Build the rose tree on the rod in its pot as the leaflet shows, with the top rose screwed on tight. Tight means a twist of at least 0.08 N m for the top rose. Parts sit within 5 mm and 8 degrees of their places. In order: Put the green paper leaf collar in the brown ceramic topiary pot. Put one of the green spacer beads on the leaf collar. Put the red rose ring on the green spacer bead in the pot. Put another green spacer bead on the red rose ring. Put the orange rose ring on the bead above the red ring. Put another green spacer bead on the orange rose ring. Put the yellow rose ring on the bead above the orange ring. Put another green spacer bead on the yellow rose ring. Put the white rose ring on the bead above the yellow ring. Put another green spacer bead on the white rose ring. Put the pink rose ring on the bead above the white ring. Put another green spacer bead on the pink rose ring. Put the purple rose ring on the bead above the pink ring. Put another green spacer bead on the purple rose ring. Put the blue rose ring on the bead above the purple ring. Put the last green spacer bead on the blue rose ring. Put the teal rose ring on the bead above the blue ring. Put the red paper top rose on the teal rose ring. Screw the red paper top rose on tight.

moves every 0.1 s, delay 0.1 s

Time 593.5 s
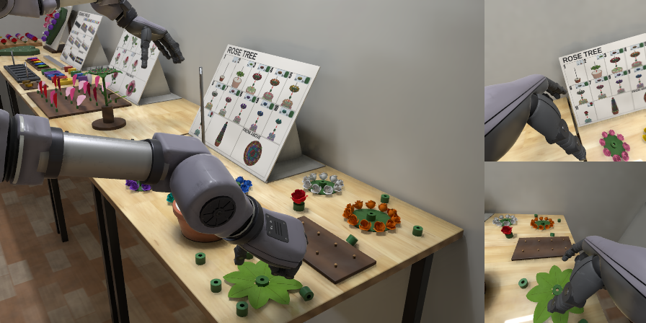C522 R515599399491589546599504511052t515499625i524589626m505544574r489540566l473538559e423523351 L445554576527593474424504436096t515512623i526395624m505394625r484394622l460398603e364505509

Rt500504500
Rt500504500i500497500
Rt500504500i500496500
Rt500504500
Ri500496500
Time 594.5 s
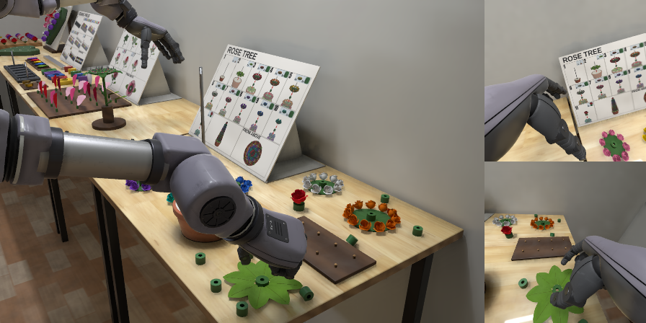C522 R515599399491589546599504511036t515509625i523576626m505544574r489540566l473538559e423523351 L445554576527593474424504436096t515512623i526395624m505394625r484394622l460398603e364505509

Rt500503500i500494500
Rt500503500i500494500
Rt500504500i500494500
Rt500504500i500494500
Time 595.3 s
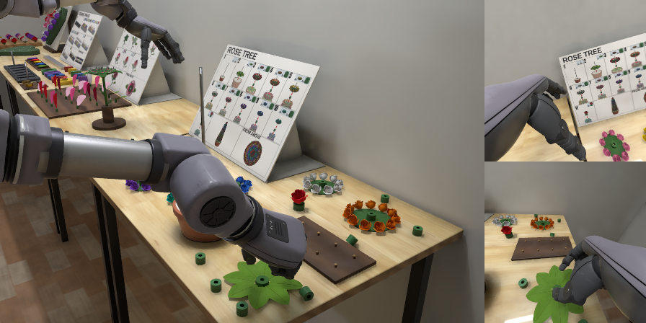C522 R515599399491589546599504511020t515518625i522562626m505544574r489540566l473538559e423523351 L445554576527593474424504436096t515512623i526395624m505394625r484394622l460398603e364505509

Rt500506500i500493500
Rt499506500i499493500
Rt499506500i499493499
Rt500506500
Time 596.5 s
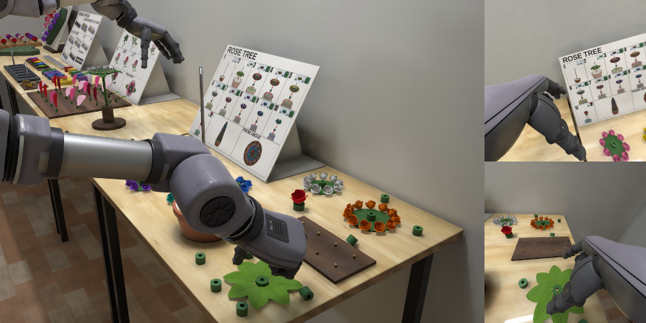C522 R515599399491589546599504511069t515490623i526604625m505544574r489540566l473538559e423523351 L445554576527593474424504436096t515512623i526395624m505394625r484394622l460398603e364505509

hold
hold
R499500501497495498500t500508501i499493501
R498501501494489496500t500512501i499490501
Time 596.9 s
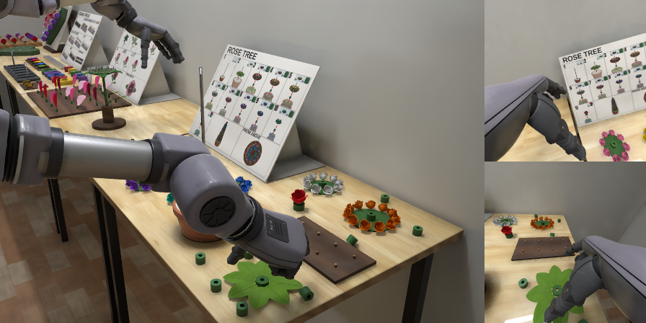C522 R514599399491589545599504512071t515488623i526604625m505544574r489540566l473538559e423523351 L445554576527593474424504436096t515512623i526395624m505394625r484394622l460398603e364505509

R498503502492487495500t500511501i499488501
R498504502492487496500t500510499i499489497
R498503502492487496500t500509494i499489492
R498503501492487495500t500511490i499490488
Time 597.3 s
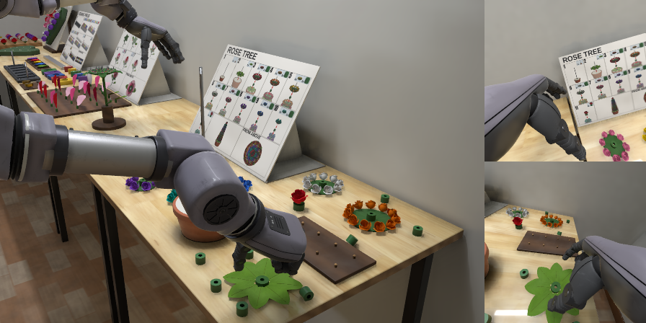C522 R513600400490595531594499534045t515505623i524586622m505544574r489540566l473538559e425523352 L445554576527593474424504436096t515512623i526395624m505394625r484394622l460398603e364505509

R498503502492487495500t500510486i500491487
R497503503492487496500t500510490i499491492
R498503502492488496500t500510494i499491496
R498504502492488496500t500506498i500497499
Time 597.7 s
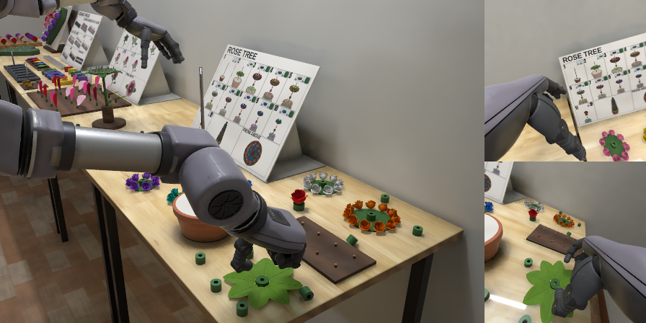C522 R513602400492598517586498552026t516518609i523574610m505544574r489540566l473538559e426523354 L445554576527593474424504436096t515512623i526395624m505394625r484394622l460398603e364505509

R497503502492487496500i500496500
R498503502492487495500t500502500i500499500
R498503502493487495500t500503499i500496499m500500499r500500499
R497503502493488496500t500499500i500499500m500499500r500500499
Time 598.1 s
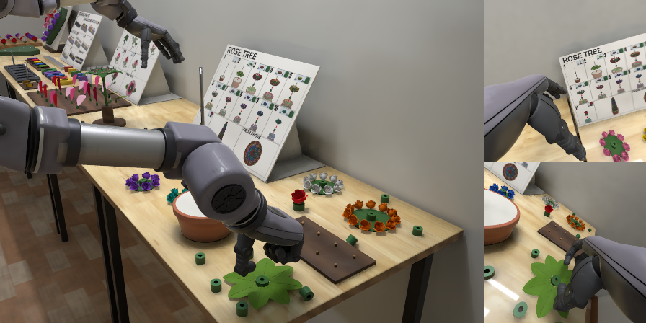C522 R512603400497600505575499566021t516521609i523571610m505544574r489540566l473538559e426523357 L445554576527593474424504436096t515512623i526395624m505394625r484394622l460398603e364505509

R498502501495493498500t500500499m500500501r500500499
Rt500505499i499495499m500500499r500500499l500500499
R500500500500499500500t500501500i500500501m500501500r500500501l500500501
Rt500500501i500501500l500500501
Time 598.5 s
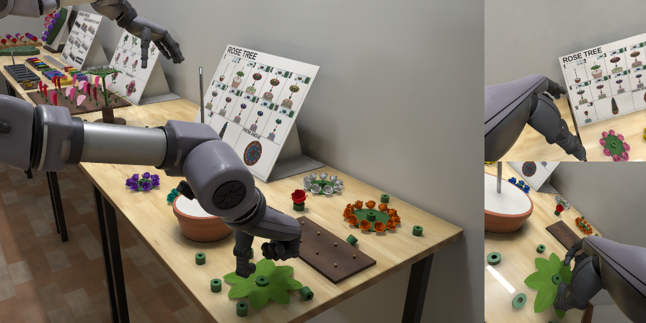C522 R511604400499600500569501572016t516524608i523567609m505544574r489540565l473538559e426523358 L445554576527593474424504436096t515512623i526395624m505394625r484394622l460398603e364505509

Rm500500501l500500501
R500501500i500501500
R501507499
R502512499
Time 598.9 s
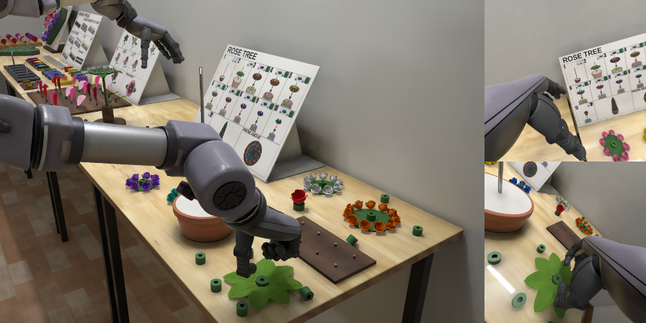C522 R511604400499600500569501573019t516523609i523569610m505544574r489540566l473538560e427523358 L445554576527593474424504436096t515512623i526395624m505394625r484394622l460398603e364505509

R502513500
R501512501
R501509501
R501506500
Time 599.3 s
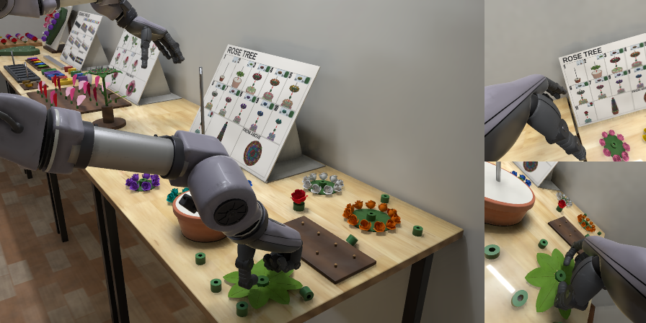C522 R512610400499600500569501573019t516523609i523569610m505544575r489540566l473538560e430523361 L445554576527593474424504436096t515512623i526395624m505394625r484394622l460398603e364505509

R500505500
R499505501
R500503501
hold
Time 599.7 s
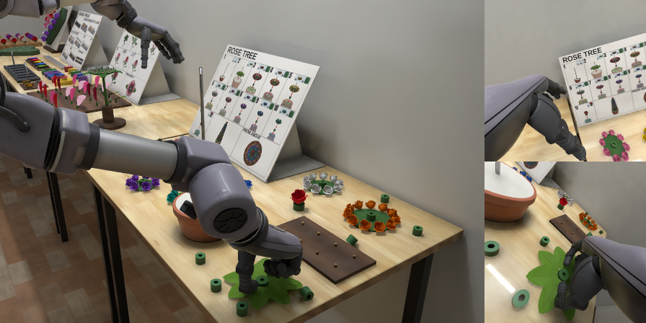C522 R512612400499600500569501573018t516523608i523569609m505544575r489540566l473538560e431522362 L445554576527593474424504436096t515512623i526395624m505394625r484394622l460398603e364505509

hold
hold
Rt500501500i500502501
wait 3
Rt499500500
hold
Ri500502501
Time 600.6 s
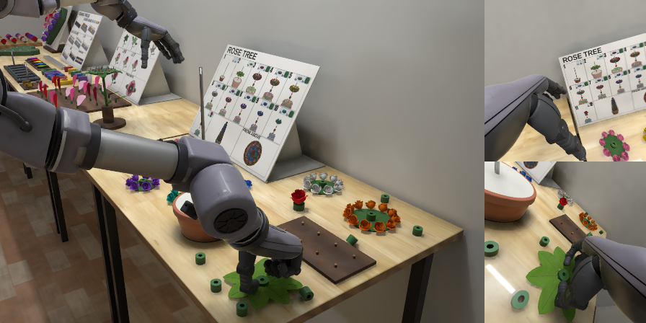C522 R512612401499600500569500573017t515524608i523569609m505544575r489540566l473538560e431522362 L445554576527593474424504436096t515512623i526395624m505394625r484394622l460398603e364505509

Rt500501501i500499501
Rt500504500i499496500
hold
Ri499495500
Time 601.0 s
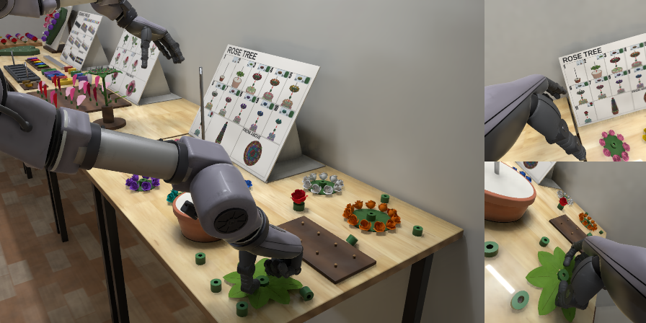C522 R512612401499600500569500573012t515527608i523565609m505544575r489540566l473538560e431522362 L445554576527593474424504436096t515512623i526395624m505394625r484394622l460398603e364505509

Rt500502500i499495500
hold
Rt500502500i499496500
Rt500502501i499496501
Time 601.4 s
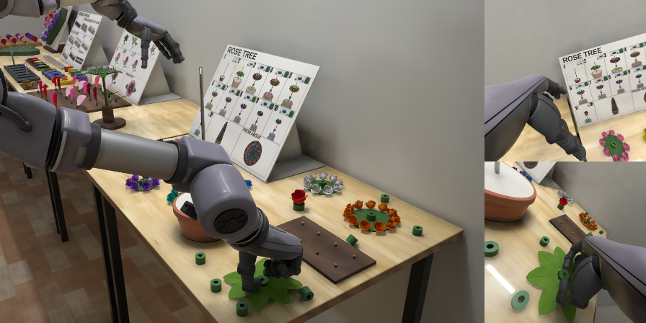C522 R512612401499600500569500573008t515529608i522561609m505544575r489540566l473538560e431522362 L445554576527593474424504436096t515512623i526395624m505394625r484394622l460398603e364505509

Rt500503501i499496501
Rt501500499i500499499m500500499r500500499l500500499
Rt501503498i500498497m500500497r500500497l500500497
hold
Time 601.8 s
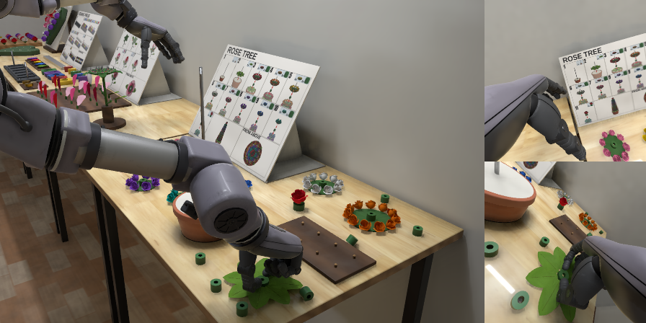C522 R512612401499600500569501573007t516530608i522560609m505544573r489540564l473538558e431522362 L445554576527593474424504436096t515512623i526395624m505394625r484394622l460398603e364505509

Rt500505499i499495499m500500497r500500497l500500497
Rm500500497r500500497l500500498
Rm500500497l500500498
R499500499m500500497r500500497l500500498
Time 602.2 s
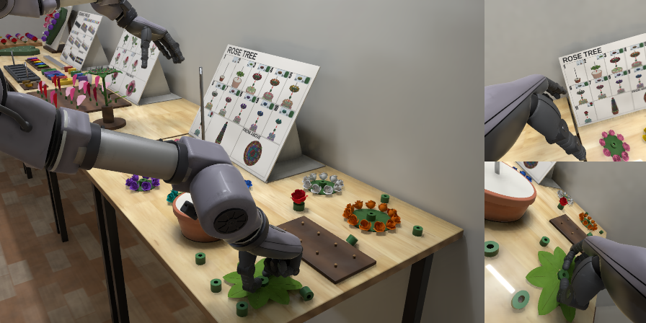C522 R512612401499600500569500573007t515530608i522559610m505544569r489540561l473538556e431522362 L445554576527593474424504436096t515512623i526395624m505394625r484394622l460398603e364505509

R500497499
R500494500t501504499i500496498m500500497r500501498l500501498
R501491500
R500491500
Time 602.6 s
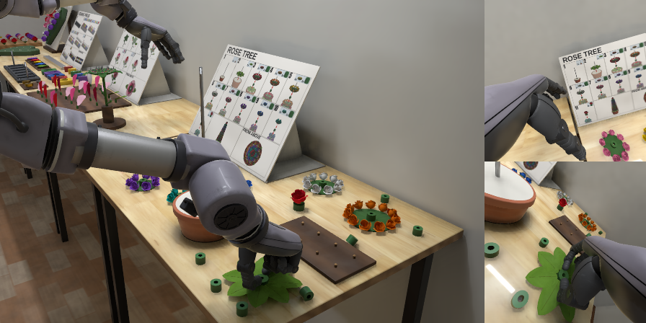C522 R512610400499600500569501573007t515530608i522559610m505544566r488541559l473538553e429523361 L445554576527593474424504436096t515512623i526395624m505394625r484394622l460398603e364505509

R500491500m500501498r500501499l500501499
R500491500
R501491500
R500491499
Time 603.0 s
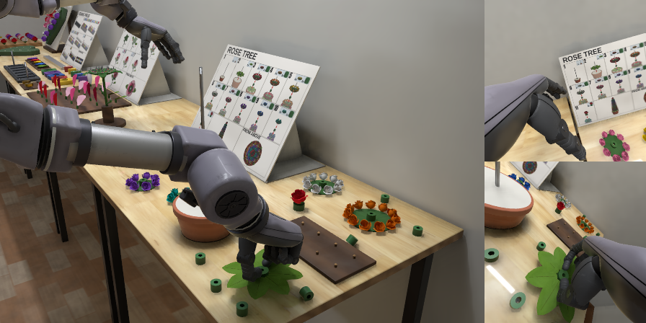C522 R512605400499600500569501573007t515530608i522559610m505545564r488542558l472539552e428523359 L445554576527593474424504436096t515512623i526395624m505394625r484394622l460398603e364505509

hold
R500499500
hold
hold
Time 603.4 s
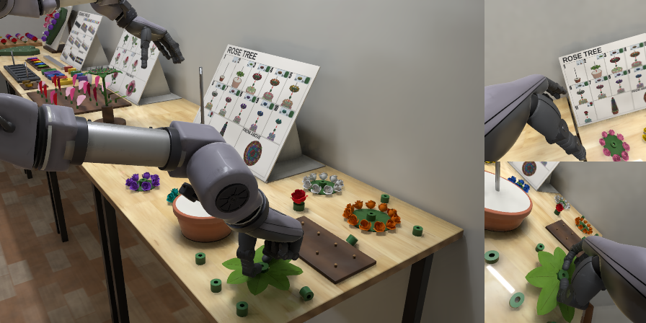C522 R512604400499600500569501573007t515530608i522559610m505545564r488542558l472539552e427523358 L445554576527593474424504436096t515512623i526395624m505394625r484394622l460398603e364505509

R498491503500499500500 L498499486501500498500
R496481507500498500500 L497499472502501496500
R495478507500497500500 L496500467503501495500
R496478508500496500500 L498499469503501494500
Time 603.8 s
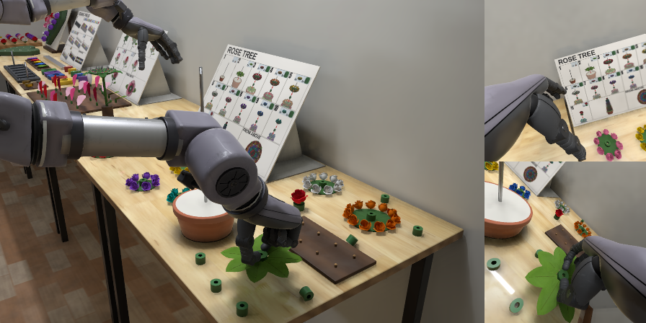C522 R511596403500600500566500575007t515530608i522559610m505545564r488542558l472539552e425524357 L444554565532592477423511436096t515512623i526395624m505394625r484394622l460398603e357512502

R498477508500496500500 L500498470503501494500
R499476507500496500500 L501498468503502494500
R499474506500496501500 L500498467503502494500
R498470507500496501500 L499497468503501494500
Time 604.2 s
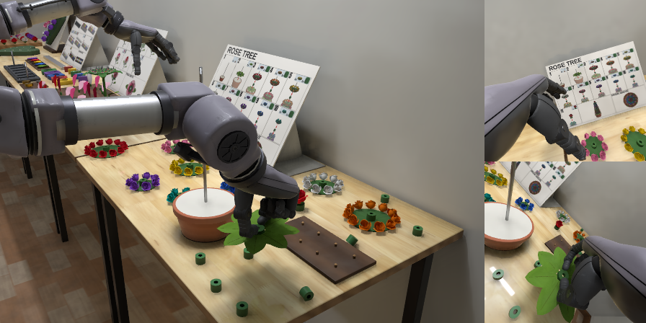C522 R510587406500600500562501579007t515530608i522559610m505545564r488542558l472539552e424524355 L444553553539590481423520439096t515512623i526395624m505394625r484394622l460398603e348519491

R498469507500495500500 L498497470503501494500
R498470506500495500500 L497498470503501494500
R497468507500495500500 L497499469503501494500
R495467507500495501500 L499499469503501495500
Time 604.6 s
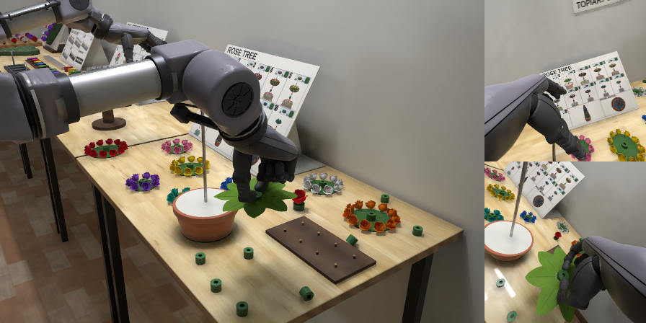C522 R509571409500600499555501583007t515530608i522559610m505545564r488542558l472539552e424523353 L443551538547587486425531441096t515512623i526395624m505394625r484394622l460398603e342524479

R495468508500495501500 L499499470503502495500
R497468508501496500500 L499500470503502494500
R496468508501496500500 L497499469503501494500
R496469507500495501500 L497498469503501494500
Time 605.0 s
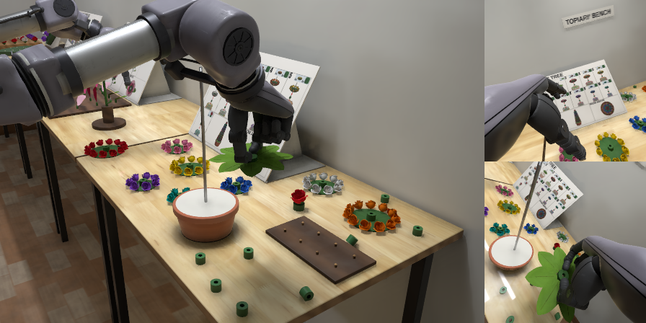C522 R507556413500600500549500587007t515530608i522559610m505545564r488542558l472539552e426523353 L442551524554583489427540444096t515512623i526395624m505394625r484394622l460398603e339526465

R498468508500495501500 L498498469503501494500
R499467509500495500500 L498498469503501495500
R498468508500495500500 L499498469503502495500
R498470508500495501500 L499498470503502494500
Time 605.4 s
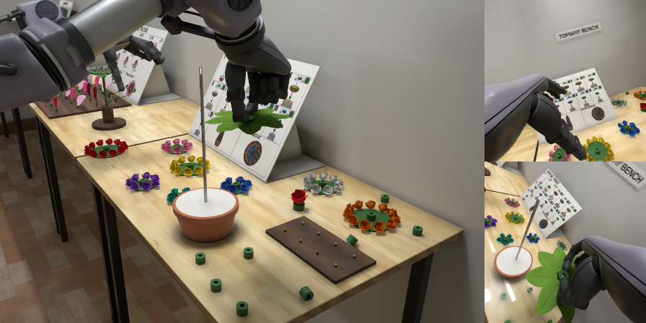C522 R506544416500600500543500590007t515530608i522559610m505545564r488542558l472539552e431522355 L442550512560580492429548448096t515512623i526395624m505394625r484394622l460398603e337526449

R498473510500496501500 L499497469503501494500
R497477513500497500500 L499497467503501494500
R496483513500498500500 L498498474502501496500
R496487512 L499499488501501498500
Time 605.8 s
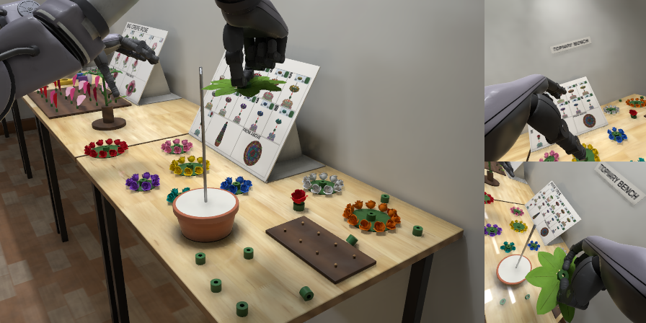C522 R504534421500600500539500592007t515530608i522559610m505545564r488542558l472539552e434521362 L442548499566575495433556451096t515512623i526395624m505394625r484394622l460398603e336523434

R497492508500499500500
L500500501
R500500500
hold
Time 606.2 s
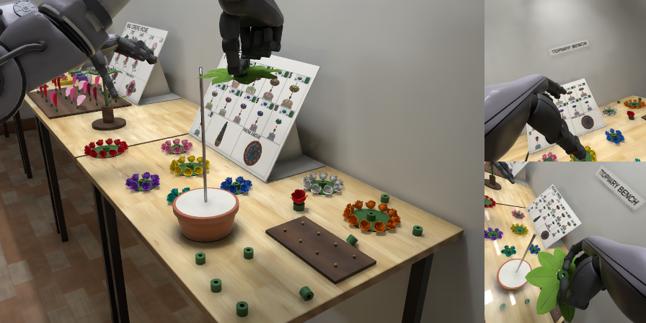C522 R503532423500600500538500592007t515530608i522559610m505545564r488542558l472539552e435521365 L442548499566575495433556451096t515512623i526395624m505394625r484394622l460398603e336523434

R500499501
R497495507
R493492513500499500500
R488493518
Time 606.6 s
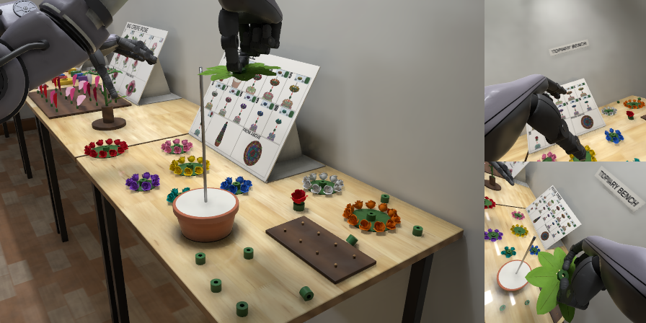C522 R501529427500600500537500593007t515530608i522559610m505545564r488542558l472539552e434521370 L442548499566575495433556451096t515512623i526395624m505394625r484394622l460398603e336523434

R484496521
R481498524
R480498526
R480498527
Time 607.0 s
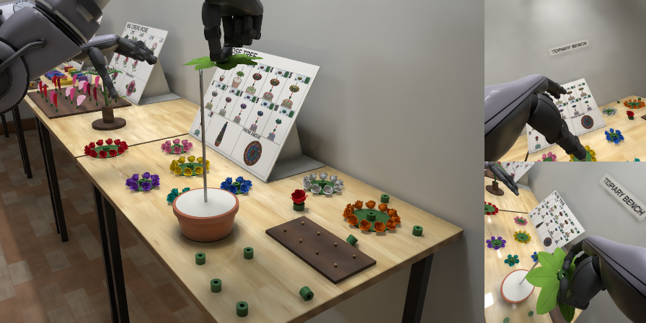C522 R494528436500600500537500593007t515530608i522559610m505545564r488542558l472539552e424521387 L442548499566575495433556451096t515512623i526395624m505394625r484394622l460398603e336523434

R483499521
R492500510t501506498i499495498
hold
hold
